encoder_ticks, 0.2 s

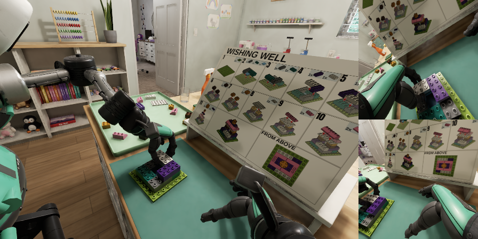R joints 90 107 -84 125 -51 32 -173, 462 -292 64, 0 70 -72, 100 0 0, 96, tips 15 -12 123, 21 106 124, 4 106 125, -13 107 122, -28 104 102. L joints 112 16 -93 117 54 -91 102, 465 -80 47, 2 -6 -100, -100 0 -2, 26, tips 15 -26 124, 23 -66 126, 6 -67 124, -10 -43 56, -22 -41 51. Torso joints 108. Camera 222 -382 393, 63 62 -48, 72 -70 4
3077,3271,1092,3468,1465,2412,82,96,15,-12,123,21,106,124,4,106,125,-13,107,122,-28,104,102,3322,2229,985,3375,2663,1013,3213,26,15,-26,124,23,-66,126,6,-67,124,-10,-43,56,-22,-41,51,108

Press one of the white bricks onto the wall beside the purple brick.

3076,3268,1093,3465,1464,2413,83,96,15,-12,123,21,106,124,4,106,125,-13,107,122,-28,104,102,3311,2230,973,3373,2651,1021,3215,11,16,-53,114,22,-52,121,6,-54,120,-10,-43,56,-21,-41,51,108
